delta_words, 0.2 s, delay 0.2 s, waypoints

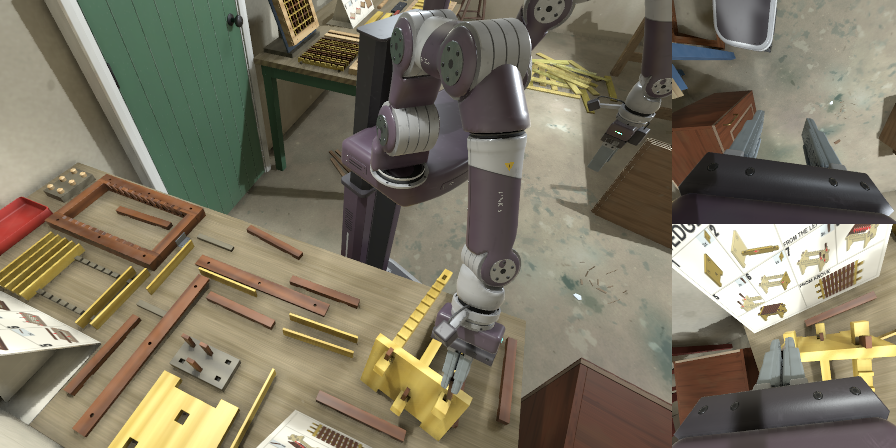R 206 605 187, -12 86 -49, -80 20 56, 7. L 720 573 743, 0 100 0, 75 0 66, 54. Base. Camera 845, 1 75 66, 100 -2 0

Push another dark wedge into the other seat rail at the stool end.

R right 1 down 6 away 1 tipaway 0 close 7 L left 1 tipaway 0 B500500501
